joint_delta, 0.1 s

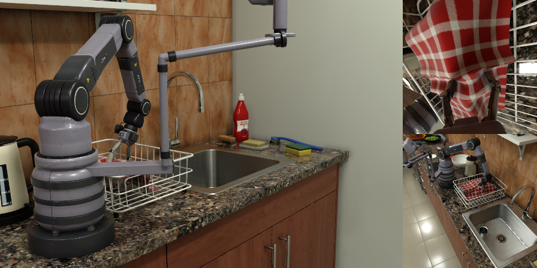R joints 19 58 97 16 54 103, 373 -80 1002, -35 36 -87, 62 -61 -50, 59. Camera -1107 -223 1381, 98 -8 -19, -9 -100 -2

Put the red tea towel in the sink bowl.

R499501502499494502489
